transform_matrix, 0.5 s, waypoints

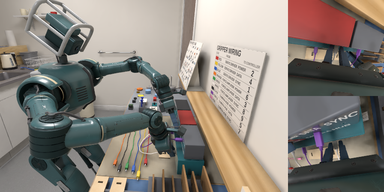R 552 -212 50, 39 28 -88, -1 -95 -31, 18. L 575 -110 111, 34 -32 -88, -1 -94 34, 18. Base. Camera 492 -765 506, -9 93 -36, 100 9 -1
right matrix: 0.919 -0.009 0.395 0.552 -0.130 -0.951 0.280 -0.212 0.373 -0.308 -0.875 0.050; gripper: 0.018
left matrix: 0.939 -0.005 0.343 0.575 0.113 -0.939 -0.325 -0.110 0.324 0.344 -0.882 0.111; gripper: 0.018
base: 0.000 0.000 0.000

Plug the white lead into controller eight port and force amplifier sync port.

right matrix: 0.896 -0.187 0.403 0.508 -0.281 -0.941 0.187 -0.231 0.345 -0.281 -0.896 0.130
left matrix: 0.906 0.211 0.366 0.554 0.304 -0.928 -0.217 -0.083 0.294 0.307 -0.905 0.142
